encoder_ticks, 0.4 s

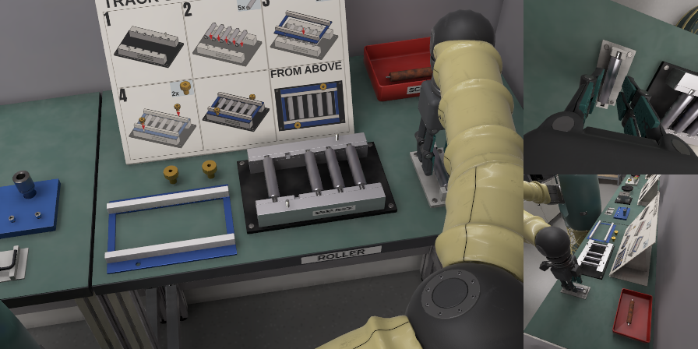R joints 119 27 60 79 118 81 -15, 866 -125 907, 0 0 -100, -85 53 0, 34. Torso joints 430. Camera 219 -543 1700, 38 55 -74, 77 -63 -7
3404,2355,2735,2951,3396,2968,1879,34,430

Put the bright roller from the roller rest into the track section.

3398,2356,2733,2952,3392,2961,1879,31,430
